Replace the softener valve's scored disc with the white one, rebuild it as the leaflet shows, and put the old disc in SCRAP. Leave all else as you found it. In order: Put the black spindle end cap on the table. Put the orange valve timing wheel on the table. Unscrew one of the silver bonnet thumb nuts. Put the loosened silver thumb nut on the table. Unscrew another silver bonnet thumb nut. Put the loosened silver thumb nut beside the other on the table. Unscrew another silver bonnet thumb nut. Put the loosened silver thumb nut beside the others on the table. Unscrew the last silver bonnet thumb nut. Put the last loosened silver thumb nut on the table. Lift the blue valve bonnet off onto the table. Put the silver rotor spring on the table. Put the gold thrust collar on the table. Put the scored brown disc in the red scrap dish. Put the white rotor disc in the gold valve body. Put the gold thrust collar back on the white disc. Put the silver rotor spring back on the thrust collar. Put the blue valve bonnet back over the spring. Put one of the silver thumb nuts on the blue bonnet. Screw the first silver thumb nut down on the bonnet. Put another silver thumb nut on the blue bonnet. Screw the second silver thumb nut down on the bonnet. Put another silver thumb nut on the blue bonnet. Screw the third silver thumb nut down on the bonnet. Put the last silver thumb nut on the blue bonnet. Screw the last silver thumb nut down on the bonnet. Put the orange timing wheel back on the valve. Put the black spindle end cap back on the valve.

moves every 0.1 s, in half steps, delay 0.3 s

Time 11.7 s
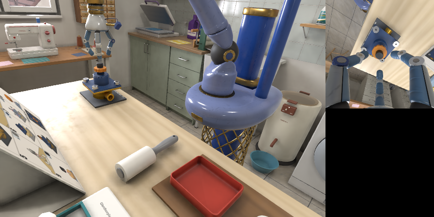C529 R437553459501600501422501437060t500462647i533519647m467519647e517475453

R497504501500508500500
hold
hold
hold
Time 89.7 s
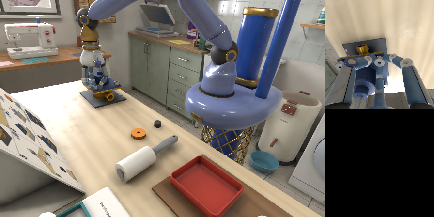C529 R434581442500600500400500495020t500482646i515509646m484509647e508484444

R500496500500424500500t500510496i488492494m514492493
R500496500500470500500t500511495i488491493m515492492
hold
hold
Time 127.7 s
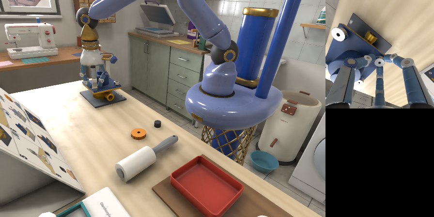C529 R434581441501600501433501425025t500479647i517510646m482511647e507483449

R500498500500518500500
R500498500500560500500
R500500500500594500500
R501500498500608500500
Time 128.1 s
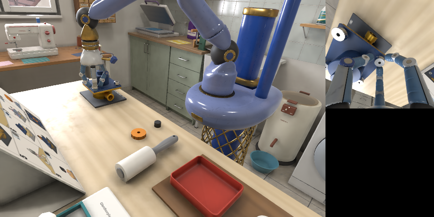C529 R434581442501600501432501426032t500476646i520512646m479512646e507483449

R500500500500596500500
R500500500500554500500
hold
hold
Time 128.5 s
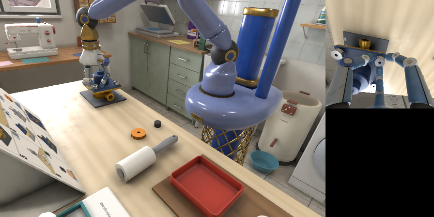C529 R434581441501600500401501484032t500476646i521512646m479512646e508483444

Ri499499500m501500500
Rt500504500i496498500m504498500
hold
Ri496498500m504498500
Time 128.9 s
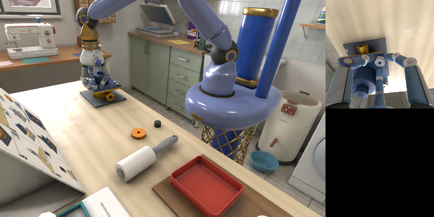C529 R434581442501600500400501499032t500476646i521512646m479512646e508484444

Rt500504500i496498500m504498500
Ri496498500m500501500
Rt500504501i500499500m499500500
Rt500500499i498499499m502499499
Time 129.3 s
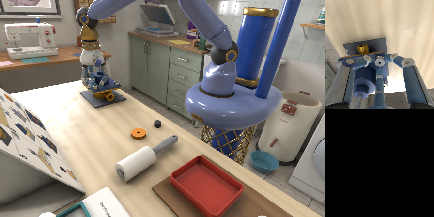C529 R434581442501600500400501499023t500481646i516510647m483510647e508484444

Rt500504498i493496497m509495497
Ri492496496m510495496
R500500500500498500500t500505498i491495496m510495496
R500500500500464500500t500506497i490495495m510495495
R502498501500418500500t500507497i489494495m511494495
R502496501500394500500i489494494m512494494
R500496500500392500500t500508496i488493493m514494493
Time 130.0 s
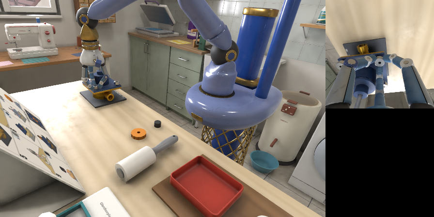C529 R434581442501600500401501489020t500482646i515509646m483509646e508484445

R500496500500426500500t500509496i486492492m516493492
R500496500500468500500t500510496
hold
hold
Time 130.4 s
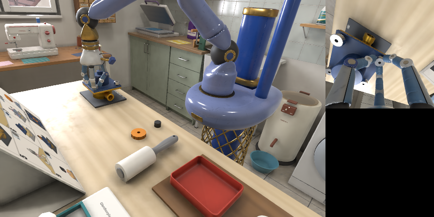C529 R434581442501600501431501427019t500483646i515509646m484508646e507483449

hold
R500500500500500500500
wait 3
Rt500507497i490495495m512496495
Rt500502499i497498499m503499499
Rt500499500i501500500m499500500
Rt500499500i501501500m499500500
Rt500498500i501501500m499501500
Rt500498500i502501500m498501500
Rt500496500i503502500m497502500
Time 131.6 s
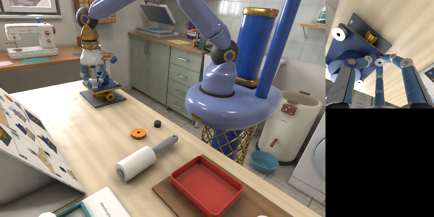C529 R434581442501600501434501425024t500480646i517510647m482509647e507483449

Rt500498500
Rt500498500i503501500
Rt500499500i502501500m500501500
R500498500500510500500
R500498500500552500500t500499500m500501500
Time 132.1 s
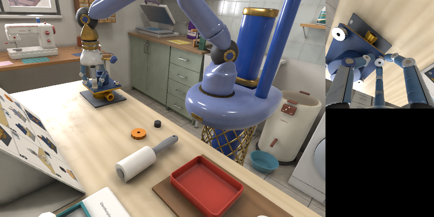C529 R434581442501600501434501425029t500478646i519511647m479511647e507483449

R500500500500592500500
R501500498500608500500
R501500498500600500500
R500500500500560500500
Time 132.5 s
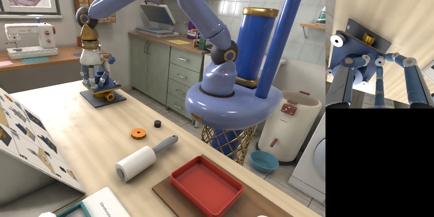C529 R434580442501600500412501453031t500477646i521512647m479512647e508483447

R500500500500522500500
hold
hold
Rt500502500i497498500m503498500
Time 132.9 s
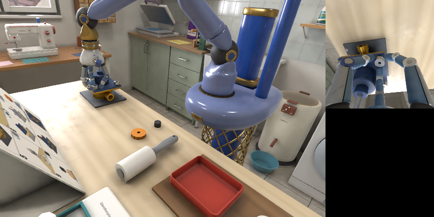C529 R434581442501600500400501499032t500476646i521512647m479512647e508484444

Rt500504500i496498500m505497500
Ri496498500
Rt500504501i495498500m505497500
Rt500504500i496498500m501500499
Rt500505500i499500500
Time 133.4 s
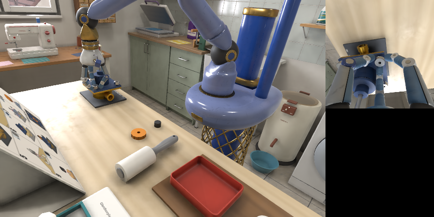C529 R434581442501600500400501499024t500480646i518510647m482510647e508484444

R500500500500490500500t500503499i496498498m506497498
R500500500500450500500t500506497i491494495m512493495
R500498500500408500500t500508496i488493494m514492494
R500498500499390502500t500508496i488492494
R500496500499400502500t500509495i487492493m515493492
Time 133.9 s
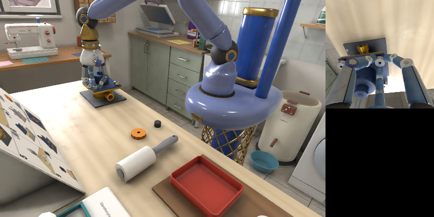C529 R434581442501600500400501492021t500482647i516510647m483509647e508483445

R500496500500440500500t500510495i486491492m517493492
R500496500500478500500t500511495m518493491
Ri485491492
hold
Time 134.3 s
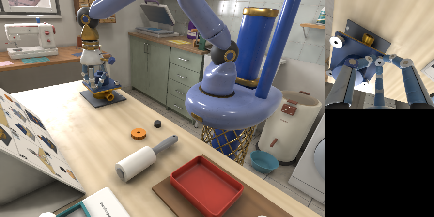C529 R434580442500600500431500428019t500483646i515509646m484508647e508483450

hold
R500500500
hold
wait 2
Rt500509496i488493494m514495494
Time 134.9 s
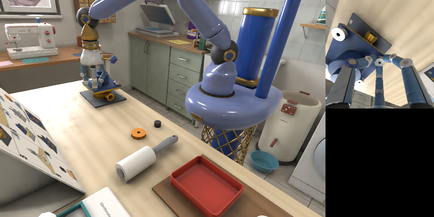C529 R434580442500600500433500425020t500482647i515509647m483508647e508483450

Rt500503499i495497498m506498498
Rt500499500i501500500m499500500
Rt500499500i501501500m499501500
Rt500498500i501501500m499501500
Rt500498500i502501500m499501500
Rt500496500i504502500m496503500
hold
Rm498502500
Rt500499500
R500498500500504500500
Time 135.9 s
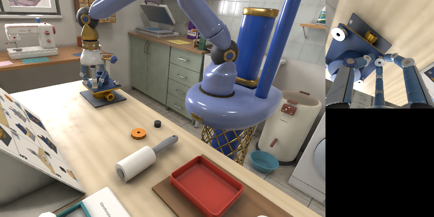C529 R434581442500600500433500425029t500477647i519511647m479511647e508483450

R500498500500542500500
R500500500500586500500
R501502498500606500500
R500502500500606500500
R500500500500570500500
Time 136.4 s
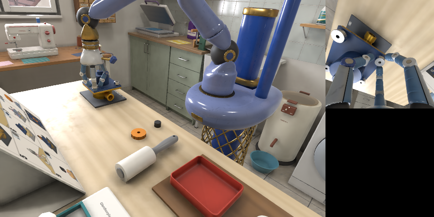C529 R434580442500600500414500450031t500477647i521512647m479511647e508483448

R500500500500528500500
hold
hold
Rt500503500i497499500m504499500
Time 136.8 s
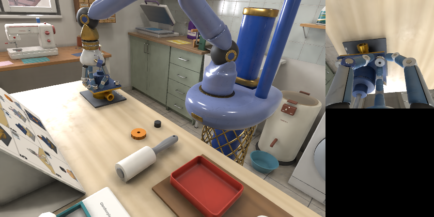C529 R434581442500600500400500498031t500476647i521512647m479512647e508483444

Rt500505500i495497500m506497500
Rt500505500
Rt500505500i495497500m506497499
Rt500505500i495497500m502499499
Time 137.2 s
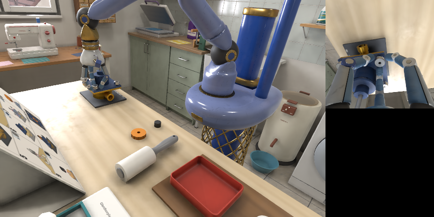C529 R434581442500600500400500499026t500479647i519511647m482511647e508483444

Rt500504498i494497497m507496497
Rt500508496i489494494m512493494
Rt500508495i489493493m513492493
R500498500500494500500
R500498500500458500500
R502496501500416500500
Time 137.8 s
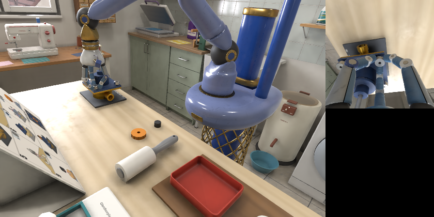C529 R434581442500600500400500499020t500482647i515509647m484509647e508483444

R502494501500394500500t500509496i489493494m513494494
R500494500500394500500t500510496i488492493m515493493
R500494500500430500500t500511495i486490492m516492492
R501494498500472500500i486490491m517492491
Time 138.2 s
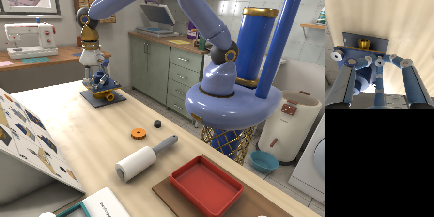C529 R434581442500600500413500450019t500482646i515509647m484508647e508483447

hold
hold
hold
R502498501500500500500
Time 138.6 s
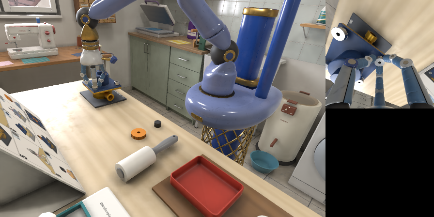C529 R434581442500600501434501425019t500482646i515509646m485508647e508483450

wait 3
Rt500508497i491493495m511495495
Rt500502499i498498499m503499499
Rt500499500i501500500m499500500
Rt500498500i501501500m499501500
Rt500498500i501501500m499501500
R500500500t500498499i502501499m498501499
Rt500496500i504502500m496503499
Rt500497500
Rm498502500
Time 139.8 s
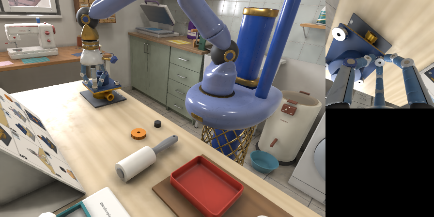C529 R434580442500600501434501425025t500479646i517511647m482510647e508483450

hold
R500500500500514500500
R500498500500556500500
R500498500500594500500
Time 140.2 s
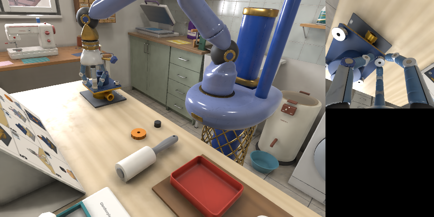C529 R434581442500600501433501426032t500477646i520512647m479512647e508483450

R501500498500610500500
R501500498500598500500
R500500500500556500500
hold
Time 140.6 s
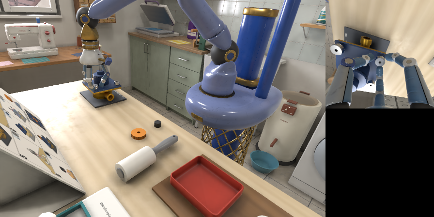C529 R434580442501600500403501474032t500477646i520512647m479512647e508483446

R499500502500502500500
R500500500
hold
Rt500503500i496497500m504498500
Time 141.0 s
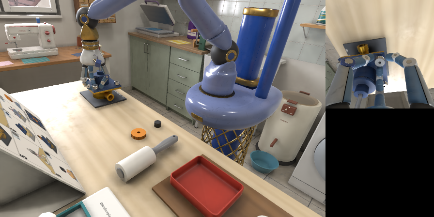C529 R434581442501600500400501499032t500477646i520512647m479512647e508483444

Rt500505500i495497500m505497500
Ri495497500
Rt500504501i495497500m505497500
Rt500505500i495497499m501499499
Rt500503499i495497498m505497498
Rt500507496i490494494m511494494
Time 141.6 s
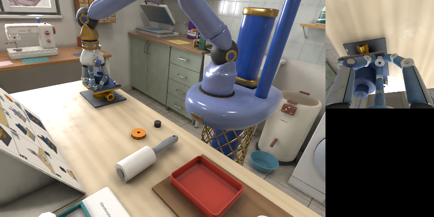C529 R434581442501600500400501499022t500481647i516509647m483510647e508483444

Rt500509495i487492493m514492493
R500500500500486500500t500507496i489494494m511493494
R502498501500444500500
R502496501500406500500
R500496500500392500500t500508496i489493494m512493494
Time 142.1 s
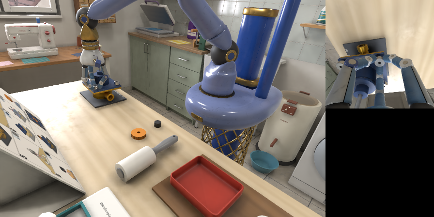C529 R434581442501600500400501495019t500482646i514509647m484509647e508483444

R500494500500402500500t500510496i488491493m514492493
R500494500500444500500t500511495i486491492m516492492
R500496500500482500500
Rm515492492
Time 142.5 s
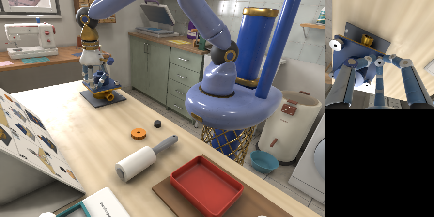C529 R434581441501600501428501431019t500482646i514509647m484509647e508483449

hold
hold
R500500500
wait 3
Rt500509496i490494494m511494494
